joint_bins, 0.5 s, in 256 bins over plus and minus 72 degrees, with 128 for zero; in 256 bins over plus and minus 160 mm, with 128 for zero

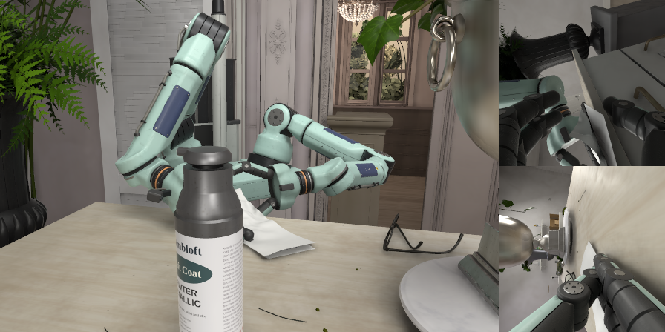R joints -20 51 -66 120 -19 -101 -115, 703 -338 42, 90 36 -24, -22 -9 -97, 0, tips 0 23 176, 15 27 192, -15 25 191. L joints 27 100 78 96 -51 42 -90, 503 -251 20, -26 -96 -11, 23 5 -97, 58, tips 0 41 177, 15 -40 178, -15 -40 178. Torso joints 427. Camera 1300 -670 294, -84 50 -22, 52 86 0

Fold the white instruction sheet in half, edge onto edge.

128 128 128 128 128 128 128 0 128 128 128 128 128 128 128 119 125 125 126 131 122 130 132 126 35 128 115 128 128 142 128 128 142 128 128
